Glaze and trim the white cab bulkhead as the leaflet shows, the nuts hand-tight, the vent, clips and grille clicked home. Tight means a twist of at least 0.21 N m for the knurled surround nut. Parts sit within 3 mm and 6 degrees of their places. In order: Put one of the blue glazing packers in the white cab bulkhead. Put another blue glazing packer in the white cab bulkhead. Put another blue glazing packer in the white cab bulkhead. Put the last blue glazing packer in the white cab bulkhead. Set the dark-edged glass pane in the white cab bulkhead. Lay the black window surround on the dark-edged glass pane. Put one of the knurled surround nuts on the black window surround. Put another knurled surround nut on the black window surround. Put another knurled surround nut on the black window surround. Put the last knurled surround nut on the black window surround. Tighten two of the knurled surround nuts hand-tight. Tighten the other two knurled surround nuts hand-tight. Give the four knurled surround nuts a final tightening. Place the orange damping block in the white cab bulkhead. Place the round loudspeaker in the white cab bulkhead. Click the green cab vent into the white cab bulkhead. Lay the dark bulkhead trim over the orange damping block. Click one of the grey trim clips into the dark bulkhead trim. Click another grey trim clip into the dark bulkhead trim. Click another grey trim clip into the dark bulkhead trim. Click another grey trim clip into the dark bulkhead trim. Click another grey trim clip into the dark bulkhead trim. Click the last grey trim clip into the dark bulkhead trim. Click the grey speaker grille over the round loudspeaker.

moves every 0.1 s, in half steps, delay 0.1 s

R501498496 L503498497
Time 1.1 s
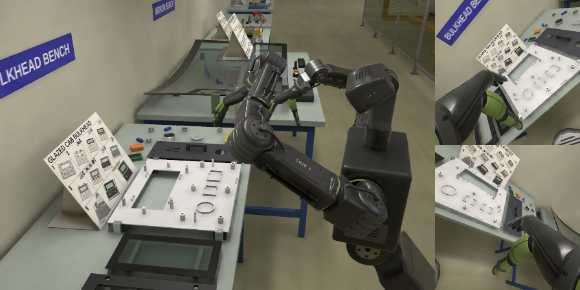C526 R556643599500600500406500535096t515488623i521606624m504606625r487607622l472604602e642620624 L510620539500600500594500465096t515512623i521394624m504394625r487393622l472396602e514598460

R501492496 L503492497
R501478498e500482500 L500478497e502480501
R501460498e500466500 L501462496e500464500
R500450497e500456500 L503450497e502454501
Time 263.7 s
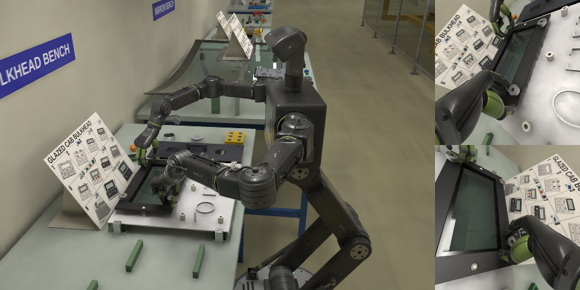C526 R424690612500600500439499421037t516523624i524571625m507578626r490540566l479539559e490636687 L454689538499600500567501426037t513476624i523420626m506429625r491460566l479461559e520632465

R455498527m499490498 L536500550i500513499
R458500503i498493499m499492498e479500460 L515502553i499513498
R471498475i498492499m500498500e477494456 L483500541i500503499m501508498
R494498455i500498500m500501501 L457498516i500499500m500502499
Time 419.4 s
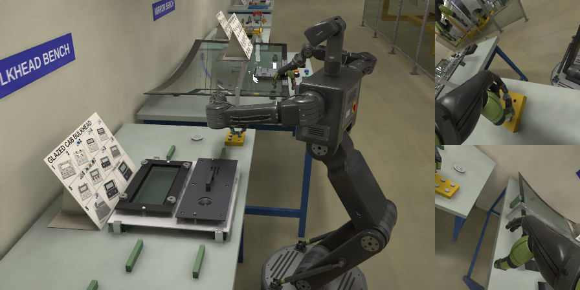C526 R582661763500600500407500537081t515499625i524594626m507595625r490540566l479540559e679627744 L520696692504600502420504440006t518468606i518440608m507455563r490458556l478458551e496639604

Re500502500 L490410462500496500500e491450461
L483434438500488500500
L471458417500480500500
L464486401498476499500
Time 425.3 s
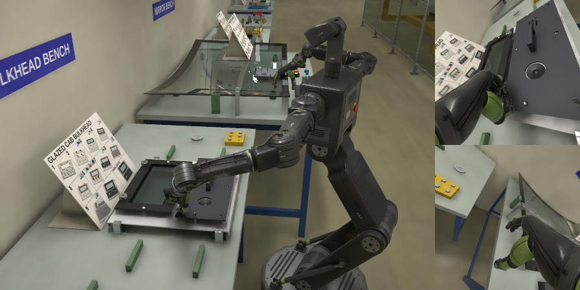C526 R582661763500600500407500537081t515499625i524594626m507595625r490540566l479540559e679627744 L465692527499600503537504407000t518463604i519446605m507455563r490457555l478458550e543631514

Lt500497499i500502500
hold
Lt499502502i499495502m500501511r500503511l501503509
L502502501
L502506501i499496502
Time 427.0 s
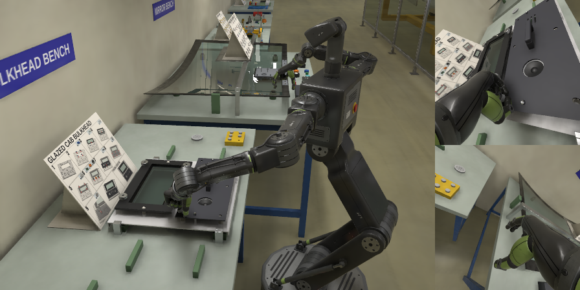C526 R583661763500600500407500537081t515499625i524594626m507595625r490540566l479540559e679627744 L465695527499600503537504407000t518464606i518441608m506457574r490460566l479461559e542631514

Lt500511501i499493500
L500498500i500500501
Lt500503500i500503501m501500499
L500496500t499501499i500503500
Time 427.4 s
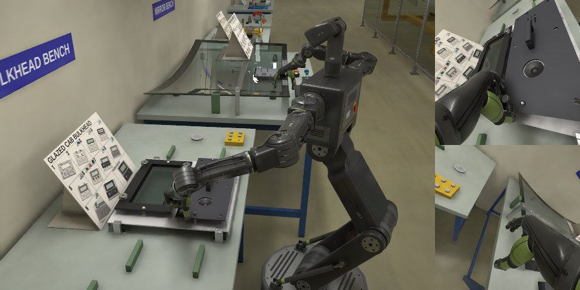C526 R583661763500600500407500537081t515499625i524594626m507595625r490540566l479540559e679627744 L465695528499600503537503407020t517478606i517429608m506457575r490460566l479461559e542631514

L502488501t499499500
L503480500
L505482494t500498501
L506488487t500497500i500503499
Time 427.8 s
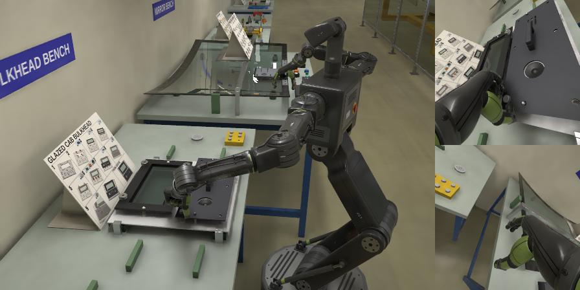C526 R582661763500600500407500537081t515499625i524594626m507595625r490540566l479540559e679627744 L465693527499600503537504407019t516478606i517432608m507457574r490460566l479461559e543631514

L507494482t501490497i502511496m500500498r500499498l500500498
L507498482t500498500i500501500m499500500r500499500l501500500
L505502488t500500501i499496501l500500501
L501504496i499494502
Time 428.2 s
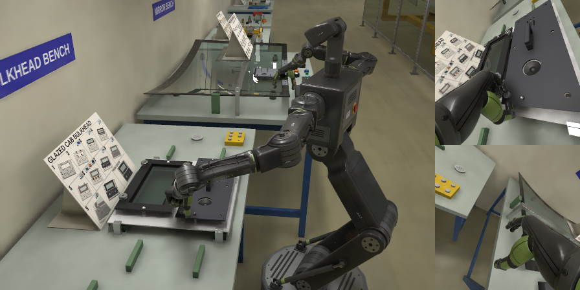C526 R582661763500600500407500537081t515499625i524594626m507595625r490540566l479540559e679627744 L467692524499600503537504407009t517471605i518439606m506457573r490460565l479461558e544631514

L499508502m500500501
L500508503
L500506503
L500506500
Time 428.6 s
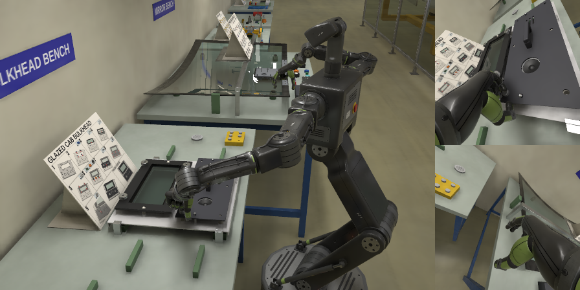C526 R583661763500600500407500537081t515499625i524594626m507595625r490540566l479540559e679627744 L467693523498600504537504407014t517474606i518434606m506457574r490459566l479461560e543631514

Li499498502
L500504500498500499500
Li499498503
Li499497503
L500502500
L500494500
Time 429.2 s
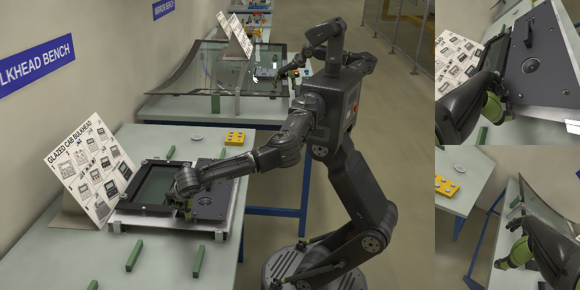C526 R583661763500600500407500537081t515499625i524594626m507595625r490540566l479540559e679627744 L467693523499600504537504407014t517474606i517434607m506457574r490459566l479461560e543631514

L502482504i499497503
L504464511
L509452526i500501499
L516454558500498500500
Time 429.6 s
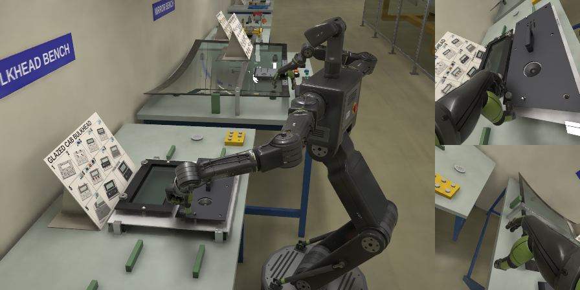C526 R582661763500600500407500537081t515499625i524594626m507595625r490540566l479540559e679627744 L467688525499600503537503407015t517474606i517431610m506457574r490459566l479461560e545630513

L521466586500496500500
L523484599500494500500i500501499
L524496605
L525498606501496498500
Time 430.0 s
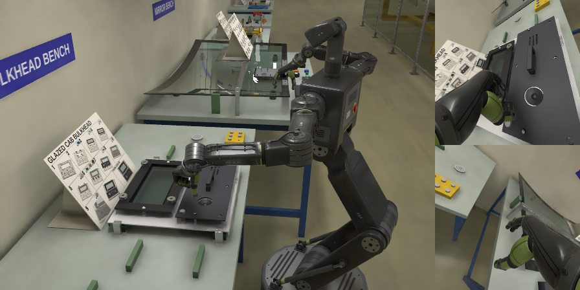C526 R583661763500600500407500537081t515499625i524594626m507595625r490540566l479540559e679627744 L472683543499600503540503408015t517474606i517432608m506457574r490459566l479461560e552629511

L525498606501494498500
L525498606502494501500e500498500
L525498603502496501500e490504502
L525498603500496500500
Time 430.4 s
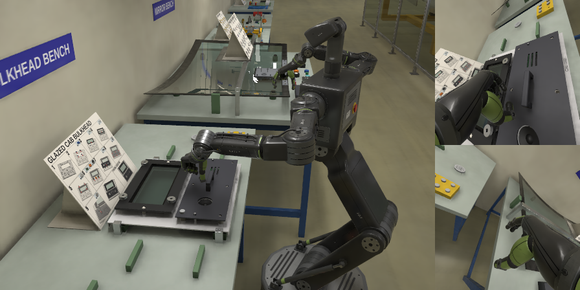C526 R583661763500600500407500537081t515499625i524594626m507595625r490540566l479540559e679627744 L477683566499600503543503410015t517474607i517432608m506457574r490459566l479461560e553627511

L524498605500496500500
L524498605501496498500
L525496606503494500500
L529496604502494501500
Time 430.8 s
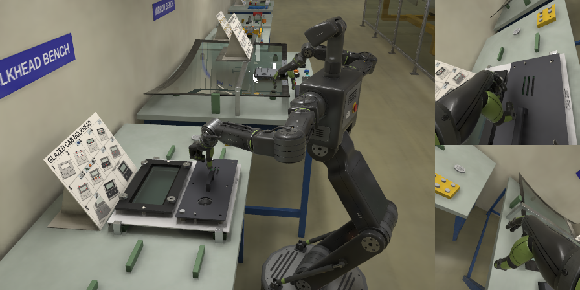C526 R583661763500600500407500537081t515499625i524594626m507595625r490540566l479540559e679627744 L483682589499600503546503411015t517474607i517432608m506457574r490459566l479461560e546627513

L530498603500496500500
L526498602500496500500
L522498600500494500500
L523498602501494498500
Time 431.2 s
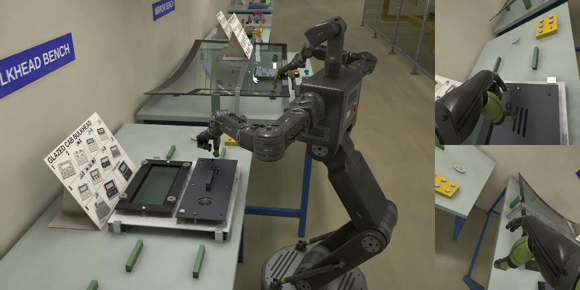C526 R583661763500600500407500537081t515499625i524594626m507595625r490540566l479540559e679627744 L489682612498600502549503413015t517474607i517432608m506457574r490459566l479461560e533628519

L525498603503494500500
L526500602502494501500
L526500602e419514591
L526498604500496500500e423512602
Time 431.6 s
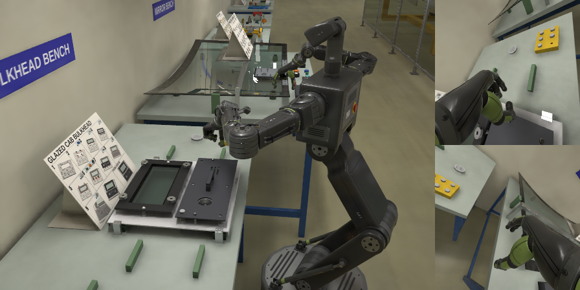C526 R582661763500600500407500537081t515499625i524594626m507595625r490540566l479540559e679627744 L494682635498600503552503415015t517474607i517432608m506457574r490459566l479461560e515633533

L524496605500494500500
L523498602500494500500
L523498602502496501500
L525498603502496501500
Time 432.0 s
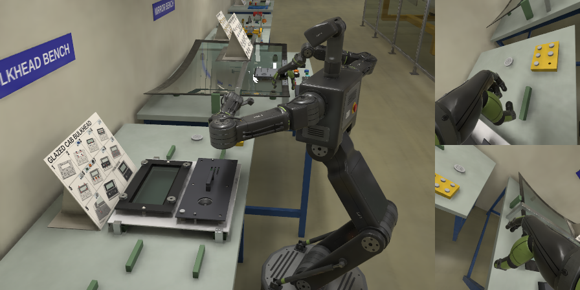C526 R582661763500600500407500537081t515499625i524594626m507595625r490540566l479540559e679627744 L499682658498600502556503417015t517474607i517432608m506457574r490459566l479461560e500636557

L528498603500494500500e474504623
L526498602e485500619
L524504597502496501500e496506610
L521522584502496501500e504514593
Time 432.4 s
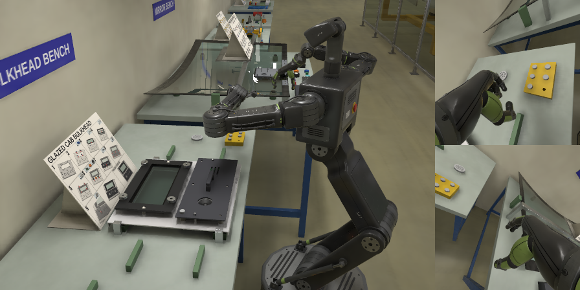C526 R582662763500600500407500537081t515499625i524594626m507595625r490540566l479540559e679627744 L505682681499600502558502419015t517474607i517432608m506457574r490459566l479461560e494638584

L515544566502496501500
L509568539
L504580514
L503566500
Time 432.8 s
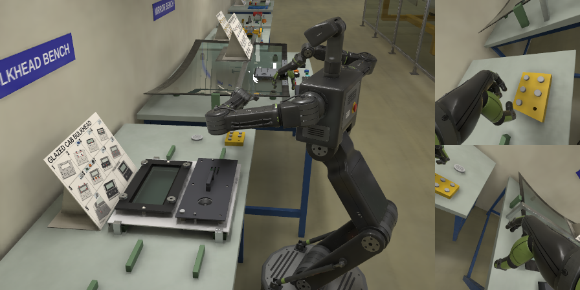C526 R583662764500600500407500537081t515499625i524594626m507595625r490540566l479540559e679627744 L508694694498600502560503420015t517474606i517432608m506457574r490459566l479461560e495644600

L504542495
L501520496
hold
hold
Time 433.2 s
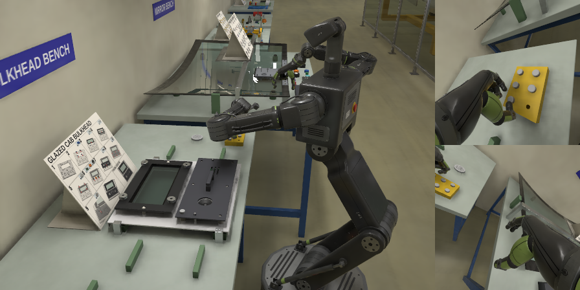C526 R582661763500600500407500537081t515499625i524594626m507595625r490540566l479540559e679627744 L508702694498600502560503420015t517474607i517432608m506457574r490459566l479461560e497650600

hold
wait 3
L502498494
L501498493
hold
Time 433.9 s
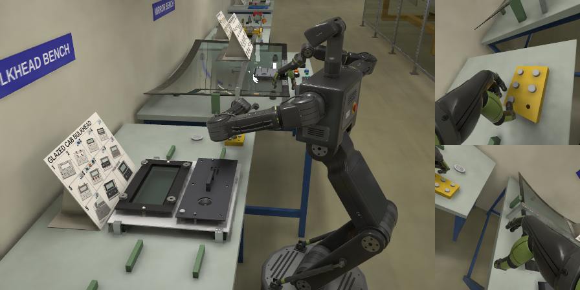C526 R582661763500600500407500537081t515499625i524594626m507595625r490540566l479540559e679627744 L508702694498600503560503420015t517474606i517432608m506457574r490459566l479461560e497650600

hold
hold
L503500497
L504504495
L507508495
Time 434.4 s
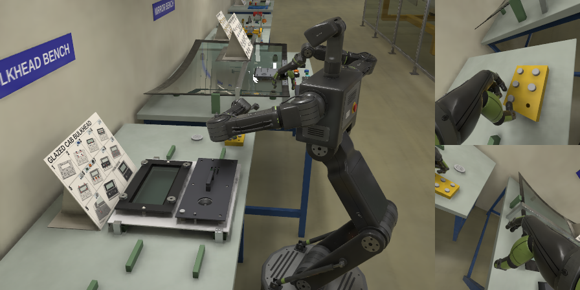C526 R582661763500600500407500537081t515499625i524594626m507595625r490540566l479540559e679627744 L508703693498600503560503420015t517474607i517432608m506457574r490459566l479461560e497650600

L504508495
L503508497
L500508497
L500508497
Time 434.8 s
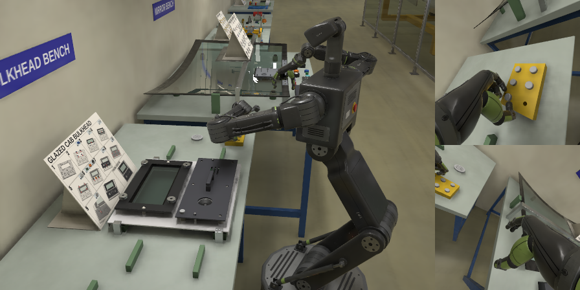C526 R582661763500600500407500537081t515499625i524594626m507595625r490540566l479540559e679627744 L509705693498600503560503420015t517474607i517432608m506457574r490459566l479461560e497652599

L501508496
L503506497
hold
L500498497t501500500
hold
